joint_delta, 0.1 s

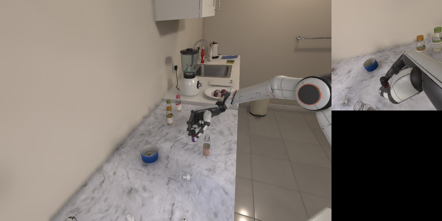R joints 7 38 83 39 90 -77, 662 179 80, -46 66 -59, 82 57 -1, 8, tips 21 47 177, 22 87 178, 10 65 89, -15 60 80, -31 59 72. Torso joints 453. Camera 72 555 612, 81 -32 -49, -40 -92 -7

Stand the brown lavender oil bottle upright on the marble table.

R457513485470542467492t501513497i502488496m500500500r500500500l501500500
